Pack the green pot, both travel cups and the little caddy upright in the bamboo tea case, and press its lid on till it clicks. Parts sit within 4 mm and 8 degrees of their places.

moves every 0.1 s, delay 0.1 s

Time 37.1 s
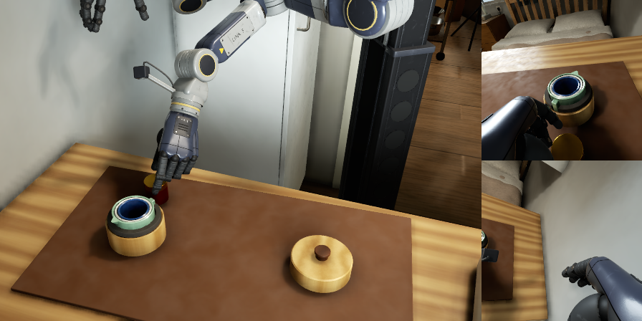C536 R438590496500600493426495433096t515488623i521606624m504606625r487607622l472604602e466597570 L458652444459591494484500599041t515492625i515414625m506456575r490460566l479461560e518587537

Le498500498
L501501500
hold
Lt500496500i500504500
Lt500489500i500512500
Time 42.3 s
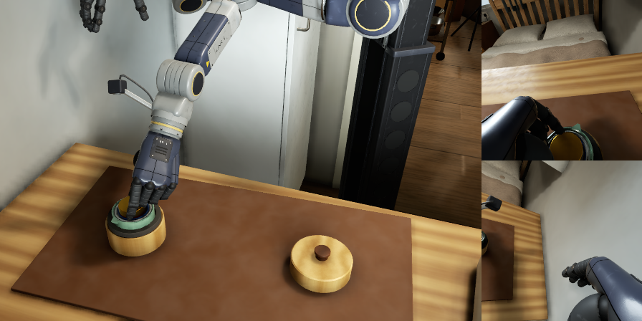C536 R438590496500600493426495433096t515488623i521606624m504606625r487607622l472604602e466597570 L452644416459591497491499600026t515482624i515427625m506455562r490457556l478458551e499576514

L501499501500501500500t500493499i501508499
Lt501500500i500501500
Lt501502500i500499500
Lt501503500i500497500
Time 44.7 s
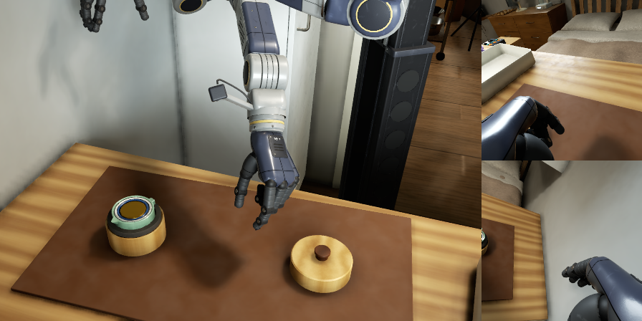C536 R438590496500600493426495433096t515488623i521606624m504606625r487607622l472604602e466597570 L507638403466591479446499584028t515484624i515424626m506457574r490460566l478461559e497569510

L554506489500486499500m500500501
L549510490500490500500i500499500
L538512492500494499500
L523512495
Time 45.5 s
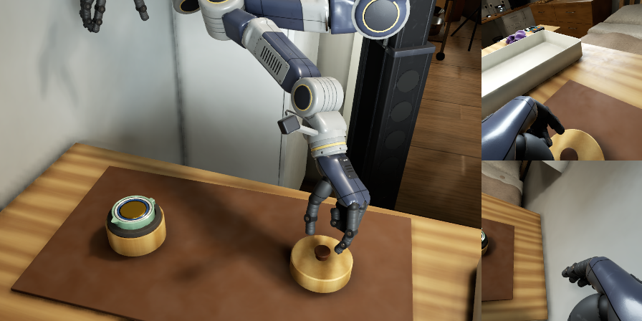C536 R438590496500600493426495433096t515488623i521606624m504606625r487607622l472604602e466597570 L536645397472592472429500570027t515483624i515424626m506456575r490460566l478461559e493584495

hold
L501501501
L501504501
L500509501
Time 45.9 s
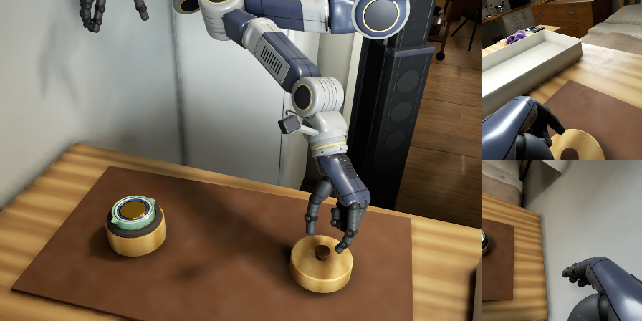C536 R438590496500600493426495433096t515488623i521606624m504606625r487607622l472604602e466597570 L537646397473592472429500570027t515483624i515424626m506456575r490460566l478461559e493584495

L500512502500499501500e501504499
L501513502
L502513501
L501510501
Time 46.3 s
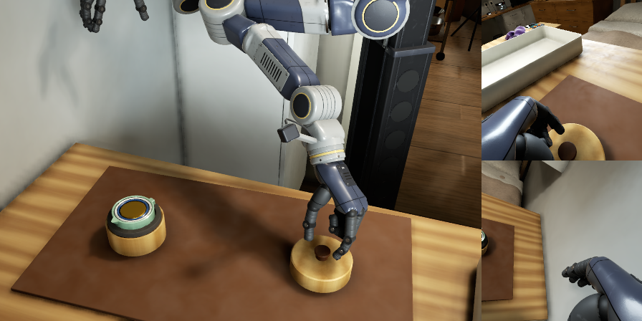C536 R438590496500600493426495433096t515488623i521606624m504606625r487607622l472604602e466597570 L536650397472592472428500570027t515483624i515424626m506456575r490460566l478461559e493587495

L501506501
hold
hold
Lt500496500i500505500
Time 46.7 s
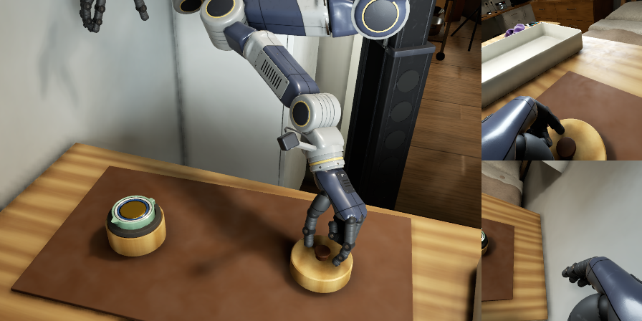C536 R438590496500600493426495433096t515488623i521606624m504606625r487607622l472604602e466597570 L537654397472592472428500570027t515483624i515424626m506456575r490460566l478461559e494590496

Lt500488500i500512500
Li500512500
Lt500489500i501513500
Lt500496500i500502499
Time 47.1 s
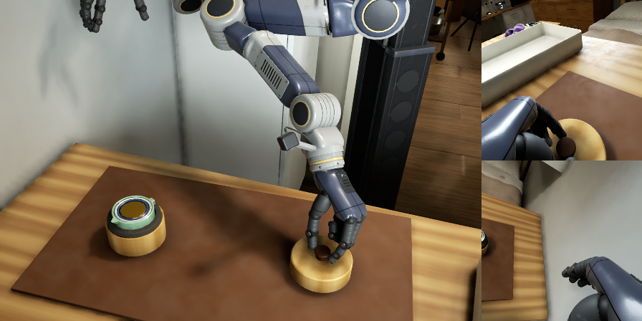C536 R438590496500600493426495433096t515488623i521606624m504606625r487607622l472604602e466597570 L537654397472592472428500570013t515473625i515433626m506456575r490460566l478461559e494590496

Lt500495498i501508497m500500498r500500499
Lt501487496i502515495m500500497r500500497l501500497
Lt501483494i503519494
Lm500500497r500500497
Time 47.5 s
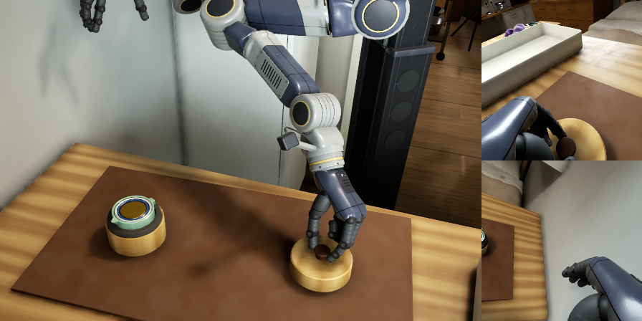C536 R438590496500600493426495433096t515488623i521606624m504606625r487607622l472604602e466597570 L536654397472592472428500570012t515473624i515436625m506456573r490460564l479461558e493590496

L501496500t502482494i503518494m500500497r500500497l501500498
L501491500t502482495m500500497l500500498
L502485501m500500497r500500497l500500498
L502481501m500500497r500500497l500500498
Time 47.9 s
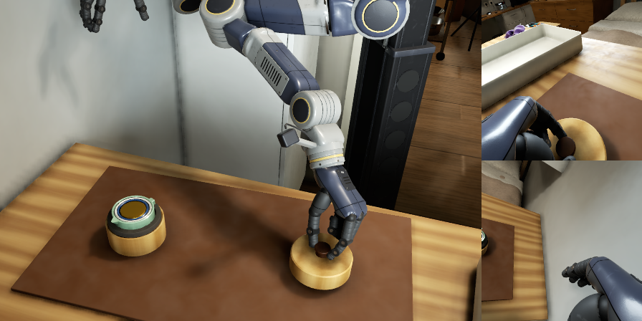C536 R438590496500600493426495433096t515488623i521606624m504606625r487607622l472604602e466597570 L536651397472592472428500570011t515472624i515436625m507456569r491460561l479461555e493588495

L502482501
L501488501m500500497r500499498l500499498
L501494500
L501498500m500500497r499499498
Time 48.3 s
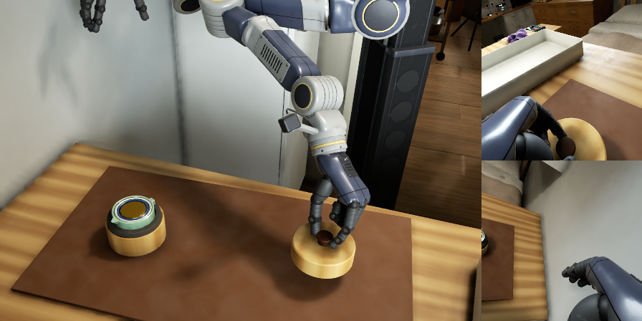C536 R438590496500600493426495433096t515488623i521606624m504606625r487607622l472604602e466597570 L537645397472592472428500570011t515472624i515436625m507456566r491460558l479460553e493583495

hold
Lm500499498r499499499l500499499
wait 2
L500494501r500498499l500499499
L498488501
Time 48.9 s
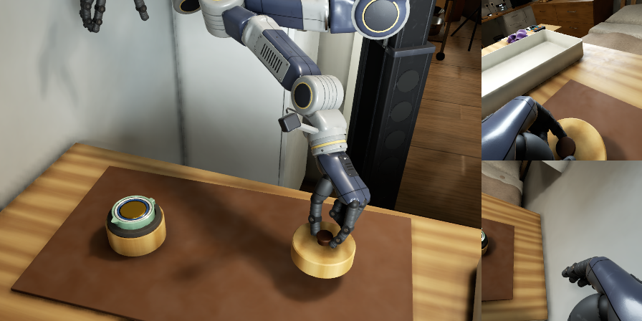C536 R438590496500600493426495433096t515488623i521606624m504606625r487607622l472604602e466597570 L537645397472592472428500570012t515472624i515436625m507455563r490458556l478459551e492582495

L489481503500501500500
L478478506500503500500
L466479509500507500500e508466524
L456483511501511500500e511473525
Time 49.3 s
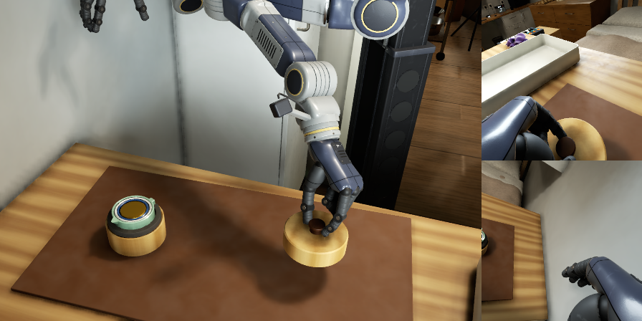C536 R438590496500600493426495433096t515488623i521606624m504606625r487607622l472604602e466597570 L531638398472592472430500571012t515472624i515436625m507455563r490457556l478458551e493573499

L451488511501514499500e511484526
L450492511500515499500e510493524
L449495511500516500500e508497520
L449497512501516500500e507499514
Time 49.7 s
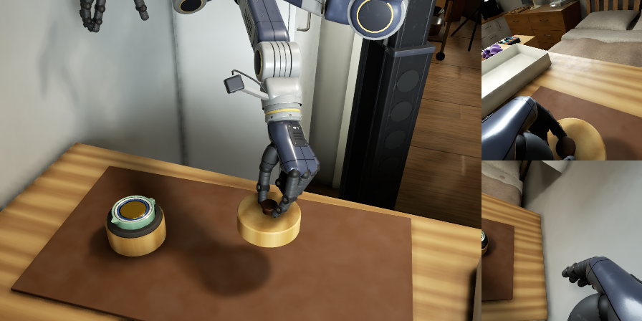C536 R438590496500600493426495433096t515488623i521606624m504606625r487607622l472604602e466597570 L510632403468592479444500583012t515472624i515436625m507455563r490457556l478458551e498565510

L449498512501516500500e505501509
L449498511500516500500e504499508
L449499511500516500500e502500504
L449500512501515500500e500502501
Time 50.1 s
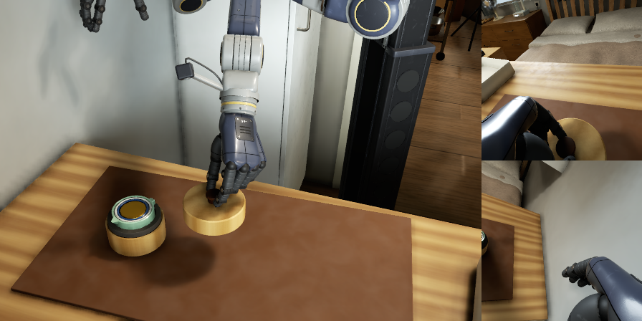C536 R438590496500600493426495433096t515488623i521606624m504606625r487607622l472604602e466597570 L490631408465593487463499593012t515472624i515436625m507455563r490457556l478458551e500564515

L449500512500514500500e499503499
L451500511500513500500
L457501510500509500500
L464503508500505501500
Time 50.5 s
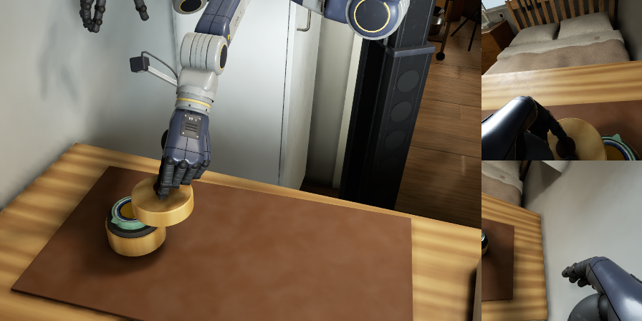C536 R438590496500600493426495433096t515488623i521606624m504606625r487607622l472604602e466597570 L465632414464593496487499599011t515472624i515436625m507455563r490457556l478458551e500566515

L477505506
L488504503500501500500
L496502502
hold
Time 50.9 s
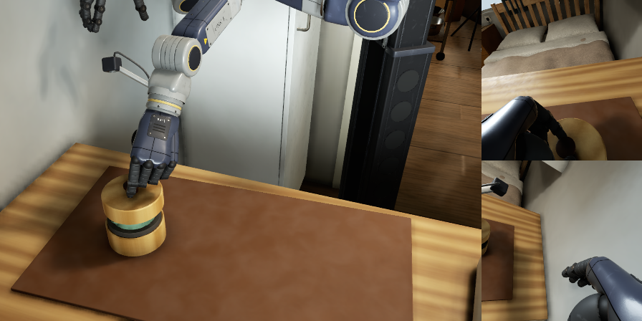C536 R438590496500600493426495433096t515488623i521606624m504606625r487607622l472604602e466597570 L453634416464593498492499600011t515472624i515436625m507455563r490457556l478458551e499571515

hold
L501499500
hold
L501502500e499498498
L501504500t503482495e498501496
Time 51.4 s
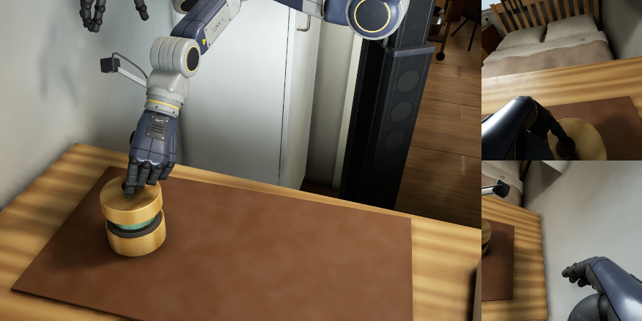C536 R438590496500600493426495433096t515488623i521606624m504606625r487607622l472604602e466597570 L453634416464593498492499600011t515472624i515436625m507455563r490457556l478458551e499571515

L500506500e498505497
L501508500
L501509500
L502511500
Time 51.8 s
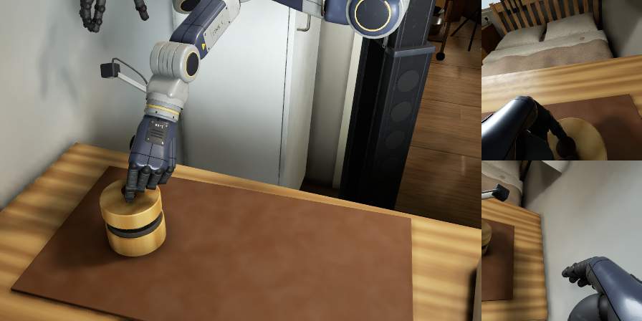C536 R438590496500600493426495433096t515488623i521606624m504606625r487607622l472604602e466597570 L452637416464593498492499600011t516472624i515436625m507455563r490457556l478458551e499572514

L501511500
L501511500
L501510501
L501509501
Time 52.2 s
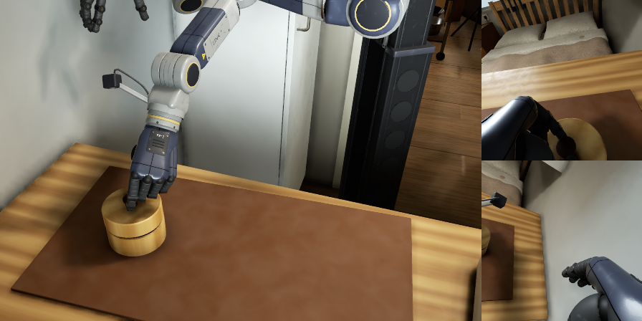C536 R438590496500600493426495433096t515488623i521606624m504606625r487607622l472604602e466597570 L452641416464593498492499600011t516472624i515436625m507455563r490457556l478458551e499575514

L501511501
L500512500e498502497
L500512500t501482495i503518494e498502496
Le499505498
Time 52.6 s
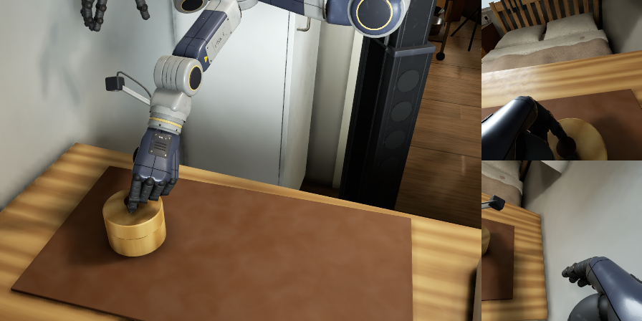C536 R438590497500600492426495433096t515488623i521606624m504606625r487607622l472604602e466597570 L453643416463593497492500600011t516472624i516436625m507455563r490457556l478458551e498575514

L500510500
L499508500
L499504500
L499500501
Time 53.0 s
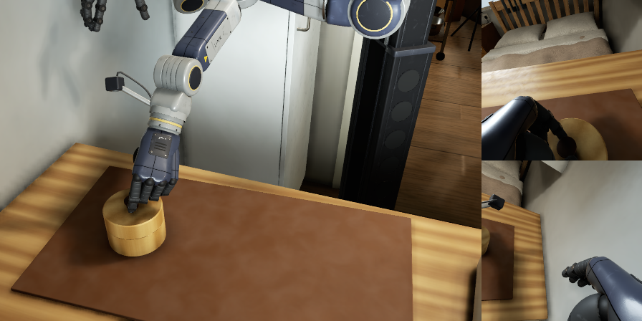C536 R438590497500600492426495433096t515488623i521606624m504606625r487607622l472604602e466597570 L453643416463593497492499600012t517472624i516436625m507455563r490457556l478458551e498575513

L500498501
L500497500
hold
hold
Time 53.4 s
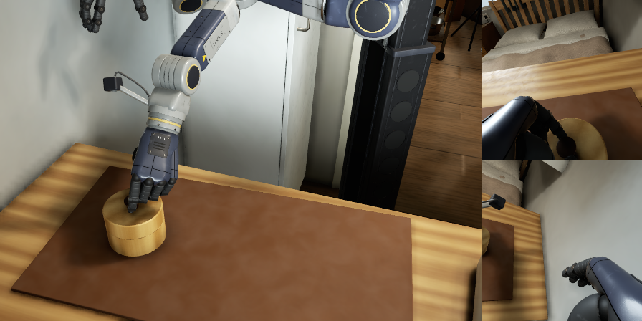C536 R438590496500600493426495433096t515488623i521606624m504606625r487607622l472604602e466597570 L453643416464593498492499600012t516472624i516436625m507455563r490457556l478458551e499575514

hold
Lt501487497i502514496
L500497501t500496499i500505499
Lt500501500i500499500
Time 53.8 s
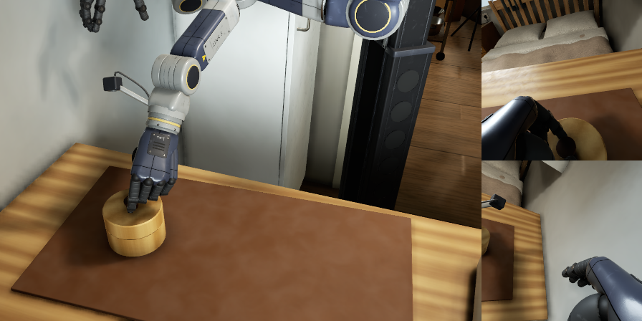C536 R438590496500600493426495433096t515488623i521606624m504606625r487607622l472604602e466597570 L452643416464593498492499600012t516472624i516436625m507455563r490457556l478458551e499575514

Lt500502500i500498500
Lt501503500i501498500
Lt501504500i501497500
Lt500511500i500488499m500501505r500502504l501502503
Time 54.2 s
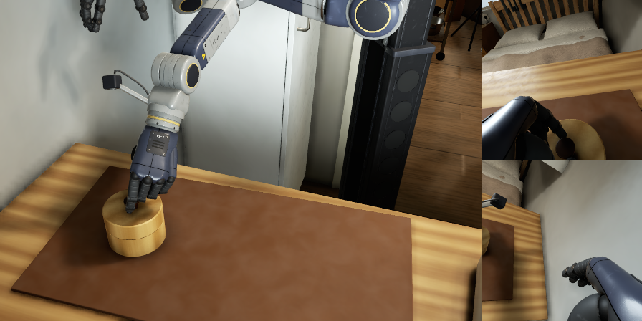C536 R438590496500600493426495433096t515488623i521606624m504606625r487607622l472604602e466597570 L452642416463593498492499600016t516475624i516432626m507455563r490457556l478458551e499574514

Lm500501506r500501504l500501503
Li499492500m500500506r500502507l501502506
Lm500500506r500500504l500501503
Lm500500505r500500504l501502503
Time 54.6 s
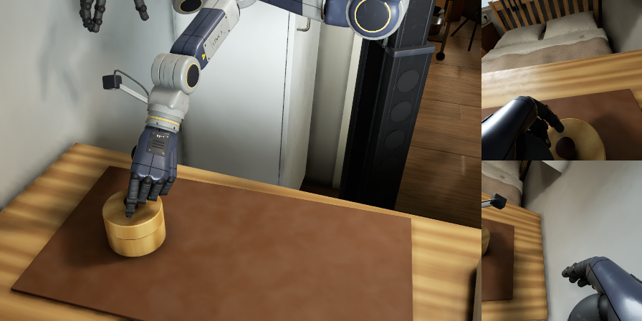C536 R438590496500600493426495433096t515488623i521606624m504606625r487607622l472604602e466597570 L452642416464593498492499600031t515484624i516421625m507456568r490458560l478460554e499574514

Lm500501504r500500502l501501503
L501499500r500500502
L501494500r500500502
L502488500r500501501l500500501
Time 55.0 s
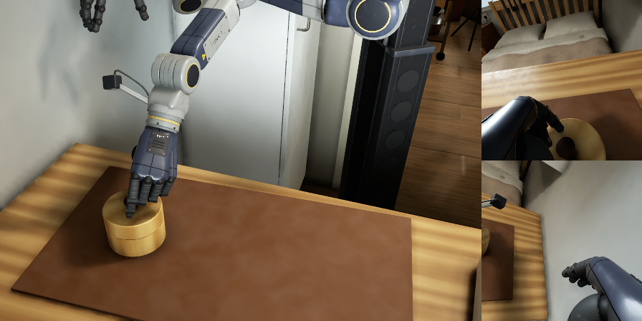C536 R438590496500600493426495433096t515488623i521606624m504606625r487607622l472604602e466597570 L452642416464593498492499600032t515486624i515421626m507457574r490459564l479461559e499574514

L504478502r500501501
L507469503r500501501e504481505
L515465508
L525465513
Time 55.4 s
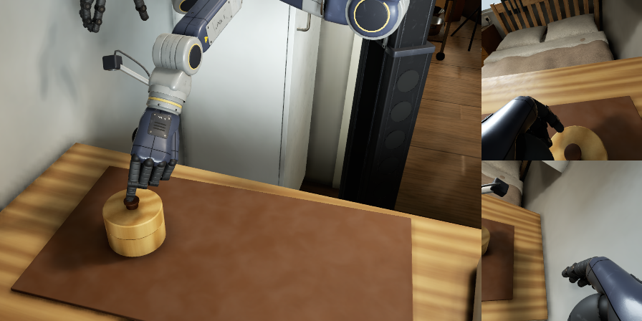C536 R438590496500600493426495433096t515488623i521606624m504606625r487607622l472604602e466597570 L454633417464593498492499600032t515486624i515421626m507457574r490460566l479461559e500569516

L533472518e517486523
L536480520e518497524
L535487519e517508524
L531491517e516510522
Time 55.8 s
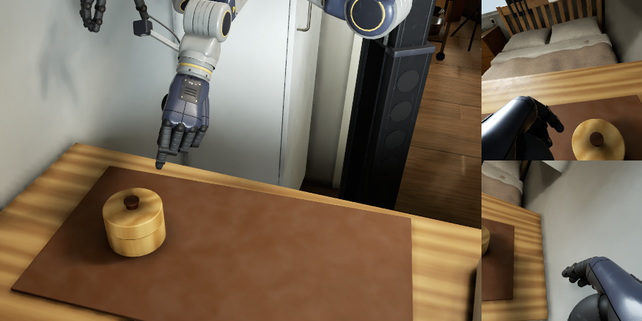C536 R438590496500600493426495433096t515488623i521606624m504606625r487607622l472604602e466597570 L468620425463593498492499600032t515485624i515421626m507457574r490460566l479461559e507563525

L522495512e511508514
L514497507e506506507
L507499503e502505503
Le500502501
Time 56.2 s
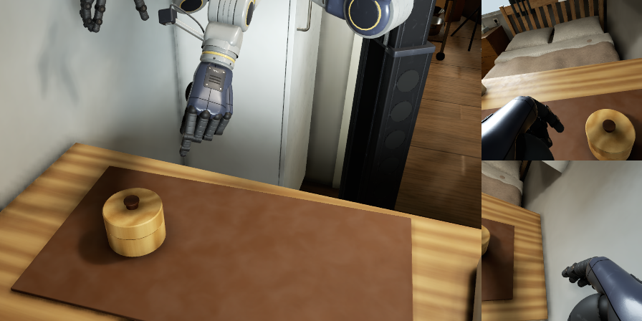C536 R438590496500600493426495433096t515488623i521606624m504606625r487607622l472604602e466597570 L476618430463593498492499600032t515486624i515421626m507457574r490460566l479461559e513566533

hold
hold
hold
hold
